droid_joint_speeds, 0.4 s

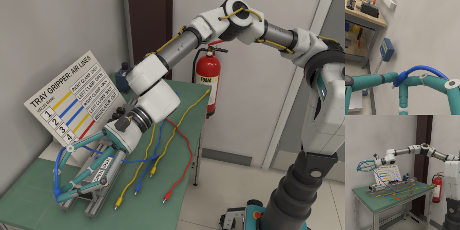R joints 120 -18 -116 58 -96 6 -41, 624 508 303, 46 84 -29, 87 -49 -3, 6, tips 0 -14 198, 2 6 196, -5 5 198. Torso joints 312. Camera 330 738 740, 21 -76 -62, -96 -27 1

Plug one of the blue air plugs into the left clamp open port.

[0.05, -0.02, -0.07, 0.00, 0.06, -0.05, 0.03, 0.91, 0.000, 0.000, 0.000, 0.000, 0.000, 0.000, 0.000, 0.000, 0.000, -0.001]
